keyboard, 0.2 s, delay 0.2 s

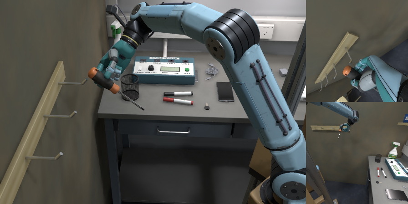R -145 626 920, -18 16 -97, -64 73 24, 23, tips 14 28 124, 23 66 125, 5 66 125, -10 43 55, -22 42 51. Camera 1064, 0 61 79, 100 0 0

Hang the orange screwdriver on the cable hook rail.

> a2 f1 w1 q1 l1 x15
